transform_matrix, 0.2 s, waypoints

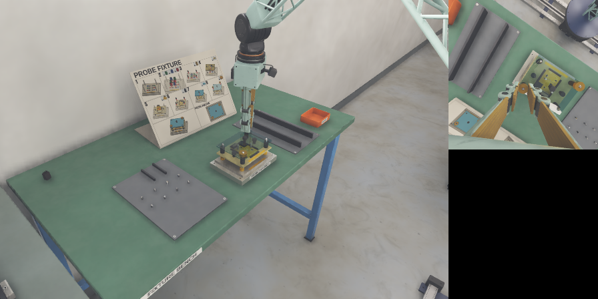R 898 -262 121, 0 0 -100, -43 90 0, 25. Base. Camera 277 534 710, 55 -60 -57, -73 -68 1
matrix: -0.904 -0.427 0.005 0.898 -0.427 0.904 -0.002 -0.262 -0.004 -0.004 -1.000 0.121; gripper: 0.025
base: 0.000 0.000 0.000

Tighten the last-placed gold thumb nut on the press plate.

matrix: -0.996 -0.092 -0.001 0.897 -0.092 0.996 0.004 -0.261 0.001 0.004 -1.000 0.121; gripper: 0.010
